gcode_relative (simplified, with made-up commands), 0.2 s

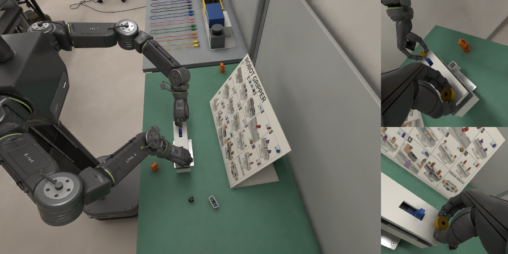R 554 -218 125, -1 -1 -100, 99 -12 -1, 22, tips 11 21 104, 20 56 105, 5 56 105, -8 35 48, -18 35 43. L 554 -21 124, 1 3 -100, 11 99 3, 22, tips 13 -22 105, 21 -57 106, 5 -57 105, -8 -36 47, -18 -35 43. Base. Camera 614 -592 912, -2 56 -83, 100 -7 -7

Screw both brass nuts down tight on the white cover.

T1 G91 G1 X-0.8 Y0.5 Z-0.6 A0.1 B-0.1 C14.0 S26.3
T1 M100 (thumb) 0.2 -2.2 0.9
T1 M100 (index) -0.1 1.3 0.1
T1 M100 (middle) 0.2 1.6 0.2
T2 G91 G1 X-0.5 Y-0.9 Z0.6 A-0.1 B0.0 C13.7 S28.0
T2 M100 (thumb) -0.4 3.0 -0.1
T2 M100 (index) -0.7 -3.4 0.2
T2 M100 (middle) 0.0 -3.7 0.0
